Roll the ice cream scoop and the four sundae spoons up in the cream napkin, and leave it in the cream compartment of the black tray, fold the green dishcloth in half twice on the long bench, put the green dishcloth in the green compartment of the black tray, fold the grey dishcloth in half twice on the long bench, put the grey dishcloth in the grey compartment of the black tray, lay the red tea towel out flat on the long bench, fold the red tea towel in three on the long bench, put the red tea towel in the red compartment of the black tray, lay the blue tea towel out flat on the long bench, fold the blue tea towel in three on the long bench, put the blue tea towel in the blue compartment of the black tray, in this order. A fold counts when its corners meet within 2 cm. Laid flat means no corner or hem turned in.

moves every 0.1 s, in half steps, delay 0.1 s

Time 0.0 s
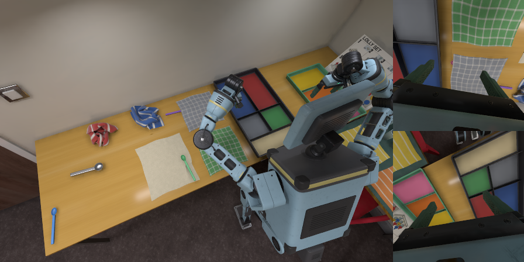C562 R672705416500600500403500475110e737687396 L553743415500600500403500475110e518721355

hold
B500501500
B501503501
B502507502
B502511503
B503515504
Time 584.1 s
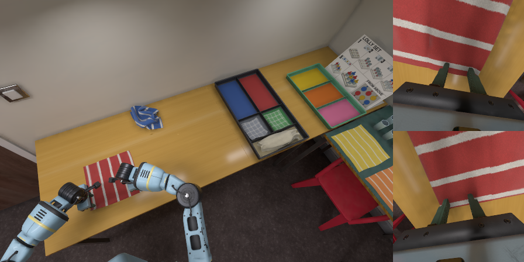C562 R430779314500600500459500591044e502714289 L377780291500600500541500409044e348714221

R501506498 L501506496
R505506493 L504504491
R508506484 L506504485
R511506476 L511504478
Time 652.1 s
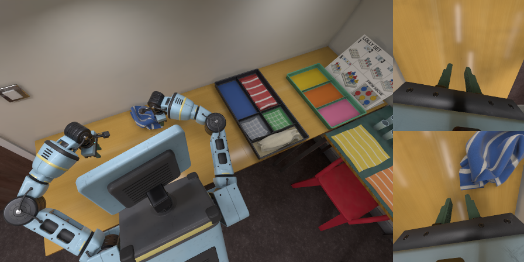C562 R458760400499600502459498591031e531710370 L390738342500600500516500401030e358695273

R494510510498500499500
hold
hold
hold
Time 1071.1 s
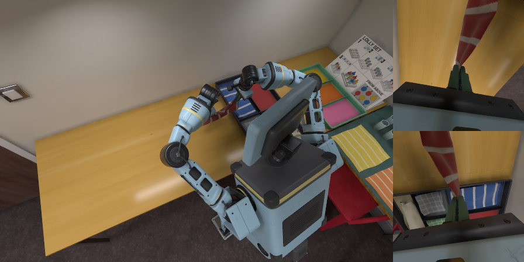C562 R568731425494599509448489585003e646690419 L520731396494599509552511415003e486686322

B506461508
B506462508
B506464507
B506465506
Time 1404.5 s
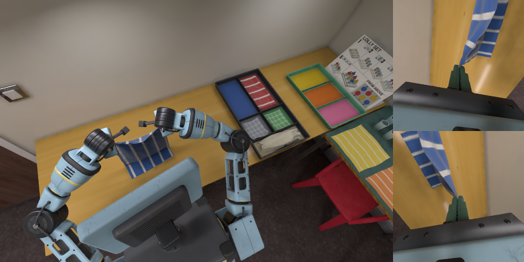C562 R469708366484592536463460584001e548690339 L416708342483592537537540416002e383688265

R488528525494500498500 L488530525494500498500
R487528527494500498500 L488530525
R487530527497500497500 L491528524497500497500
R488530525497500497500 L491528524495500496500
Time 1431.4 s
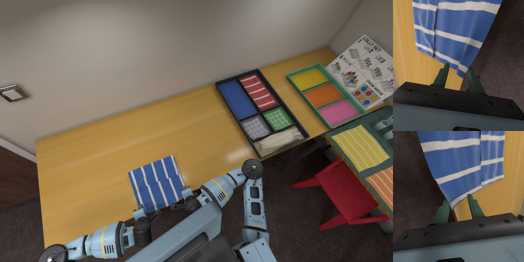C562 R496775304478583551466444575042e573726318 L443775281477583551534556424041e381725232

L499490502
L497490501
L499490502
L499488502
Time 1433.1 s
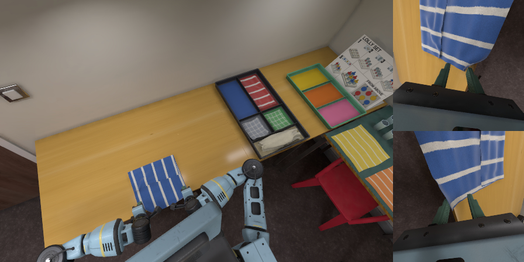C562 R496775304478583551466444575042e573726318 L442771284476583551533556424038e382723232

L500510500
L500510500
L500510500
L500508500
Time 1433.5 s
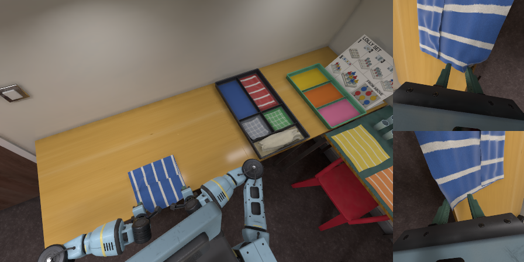C562 R496775304478583551466444575042e573726318 L442774284476583551533556424034e382724232

hold
hold
hold
R500502500500500500494 L501502498500500500496
R501504498 L501504496501500498492
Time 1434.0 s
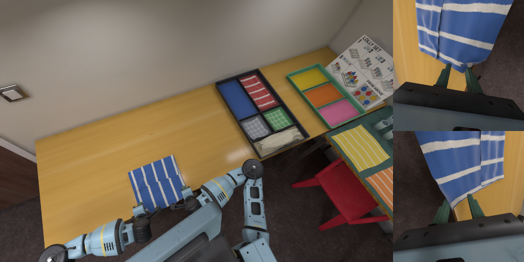C562 R496775304478583551466444575042e573726318 L442774284476583551533556424034e382725232

R499504497500500500494 L502504494
R498502499500500500492 L505502493500500500495
R498504499498500499493 L505502493
R501504498498500499492 L502502494498500499495
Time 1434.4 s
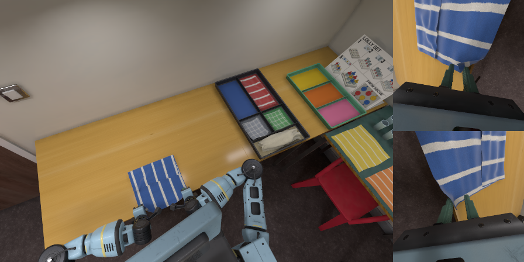C562 R496776304477583551466444575028e573727318 L443775283477583551534556424021e382725232

R501504496500500500495 L501504492
R502504494500500500492 L504504491500500500494
R502506494 L504504491
R501506496500500500497 L503504493500500500497
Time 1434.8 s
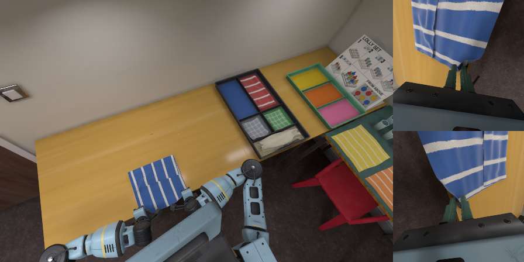C562 R496777303478583551466444576012e572727318 L443776281477583551534556424011e382726232

R501504496 L503504493
R501504496500500500497 L504504495500500500497
R501504496 L504502495
R501502496500500500497 L502502494
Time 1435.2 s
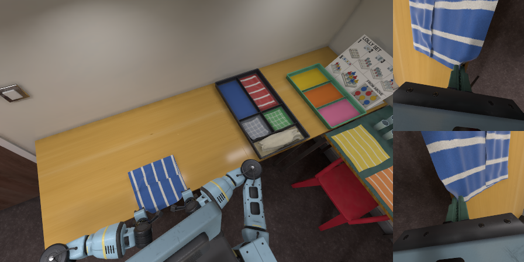C562 R497778302478583551466445576002e572728318 L444777280477583551534556424002e382727233

L501502496e501494503
R501500498 L501502498500500500497
Re500494500
hold
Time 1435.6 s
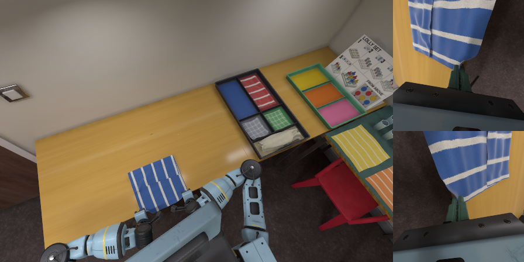C562 R497778302478583551466444576002e572729318 L444777279477583551534556424002e382726233

hold
hold
hold
R499494502498500499500 L499494502496500499500
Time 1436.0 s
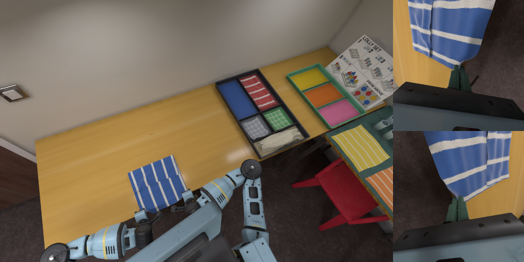C562 R497778302478583551466444576002e572728318 L444777279477583551534556424002e382726233

R499486504494500498500 L499486502494500498500
R499478504489500496500 L497480503491500496500
R497472503487500495500 L497478503487498495500
R495468507485500494500 L496474505484498492500
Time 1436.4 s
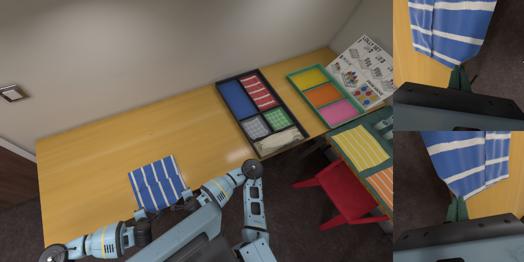C562 R497775302479586547465448578002e573726318 L444774279479585547535552422002e382724233

R496470509483500493500 L495474509484500492500
R496472511481500493500 L493474512481500493500
R495474513480500490500 L492474514479500492500
R493474517480500490500 L493474517480500490500
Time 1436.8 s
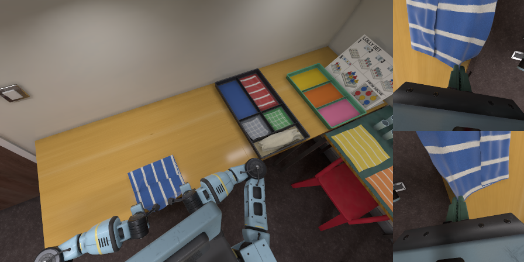C562 R496769304484592536463460584002e574722318 L443769281483592536538540416002e381720231

R492474516479500492500 L493476517480500490500
R492476516479500492500 L493476517480500490500
R492478516480500490500 L493478519480500490500
R494482515484500492500 L494482515483500493500
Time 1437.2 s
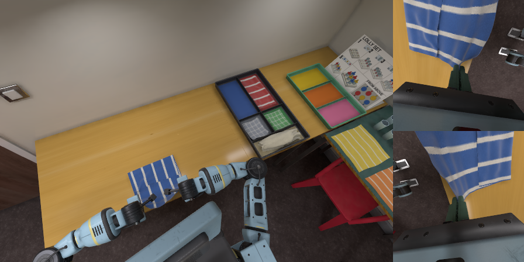C562 R494763308490597522460476589002e573719318 L442763285490597522540524411002e382718232

R496484511489500496500 L496488509489500496500
L499494504
L499498502498500499500
hold
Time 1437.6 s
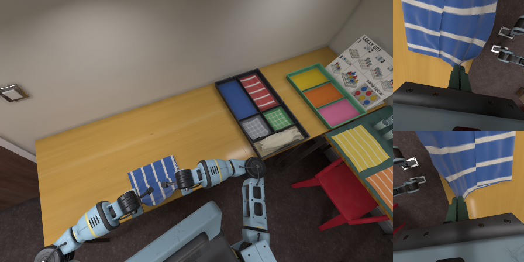C562 R493760310494599513460486590002e571718318 L441761287494599513541514410002e383717234

hold
hold
hold
B505500500
B517500499
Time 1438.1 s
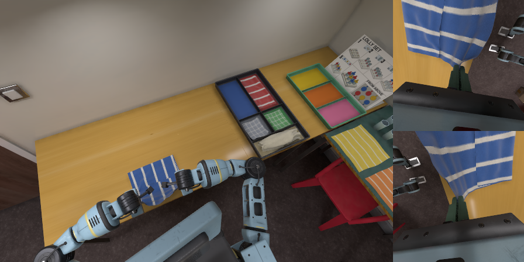C562 R493760310494599513460485590002e571718318 L441760287494599513541514410002e383717234

B532500499
B545500499
B551500498
R499502502498500499500 B549500498
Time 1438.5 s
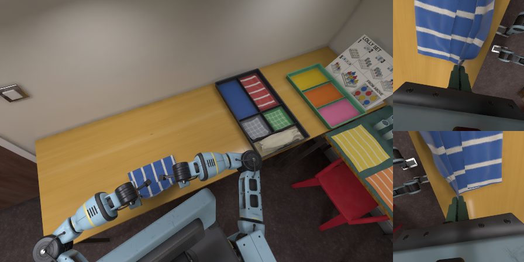C562 R489760321494599514460485590002e566718329 L436760298494599513541514410002e378717245

R501498498 B541500499
B527500499
hold
hold
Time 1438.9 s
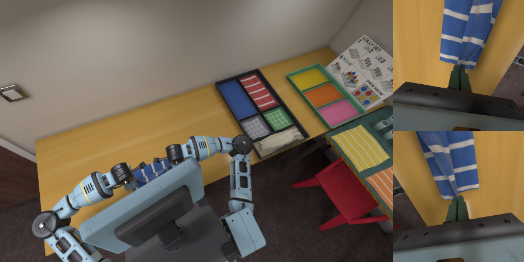C562 R481760339494599512460486591002e560718345 L429761316494599512540513409002e371717262

hold
hold
hold
hold
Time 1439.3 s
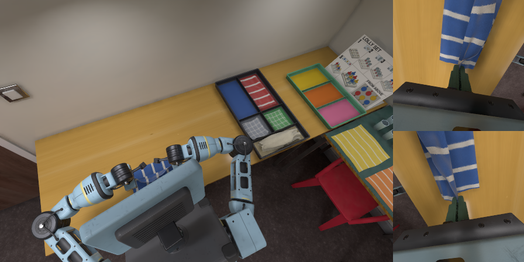C562 R482760337494599513460486591002e560718345 L429760315494599513540514409002e371717262

hold
hold
hold
hold
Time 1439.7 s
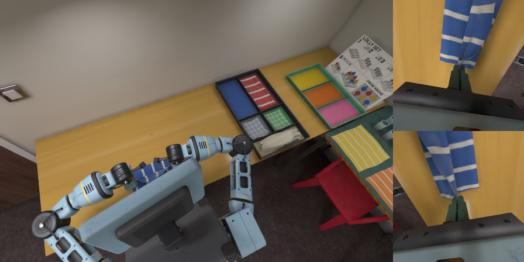C562 R482760337494599513460486591002e560718345 L429760315494599513540514409002e371717262

hold
R497502503496500499500 L499502504494500498500
R495504507491500496500 L495506507491500496500
R493508512483500493500 L491510512485500494500
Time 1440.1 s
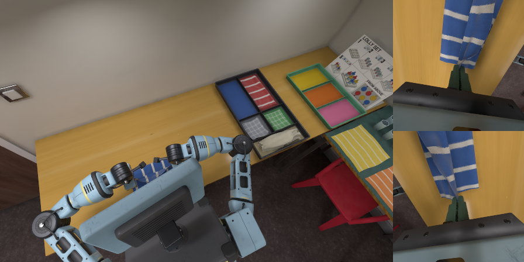C562 R482760338494599512460487591002e559718345 L429761315495599511540512409002e371717263

R490512515480500490500 L490514513480500490500
R490516515478498489500 L491514512478500489500
R489516517478498491500 L491514512479500492500
R491514518479500492500 L492514514479500492500
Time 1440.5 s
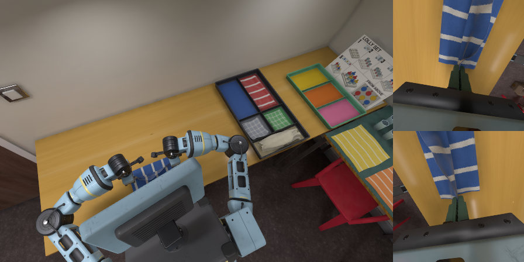C562 R480762341501600498460502591002e555720346 L427763318501600498540497409002e373719265

R491514518480500490500 L492516514478500491500
R492516516478500489500e470498499 L492516516480500490500
R492516516478500489500e470490499 L490516515480500490500
R492516516479500492500e468496498 L492516514478500491500e520500521
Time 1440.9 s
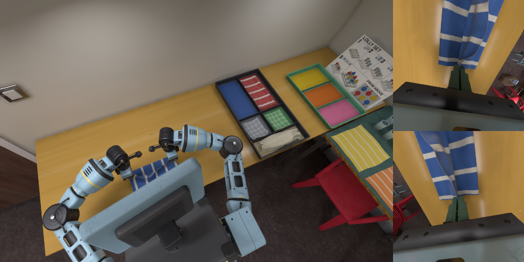C562 R478766345508598481460520589002e549722346 L425766321508598482540480410002e376722269

R492518514478500491500e465500497 L493516512478500491500e522488521
R492516514478500491500e461494496 L494514515480500490500e524486520
R491518512480500490500e459494495 L494522510480500490500e527496523
R491518512480500490500e458498492 L494520510479500492500e529504524
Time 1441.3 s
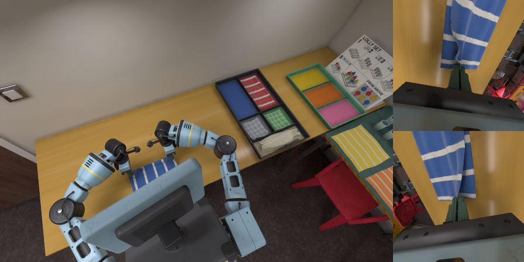C562 R476769348515593465462538585002e542721345 L424770324515593466537463415002e381721274

R496518511478500489500e456508492 L495520509478500491500e532508528
R498518512478500491500e454512491 L496520511478500491500e538506530
R498520512479500492500e451510487 L495516513479500492500e542504529
R496516509484500492500e454508486 L496514509483500493500e537504525
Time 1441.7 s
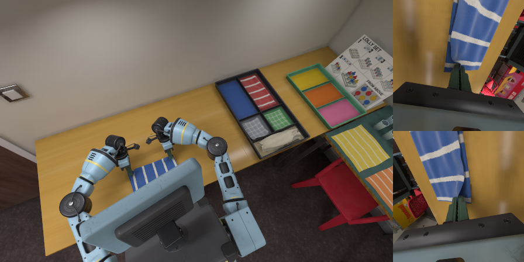C562 R475773350521584451466554577002e532722343 L423774326521585451534447423002e388722279

R496512505490500494500e464508488 L498512506489500496500e528506517
L499506502494500498500e513506510
R499500502498500499500 L499500502e506500502
hold
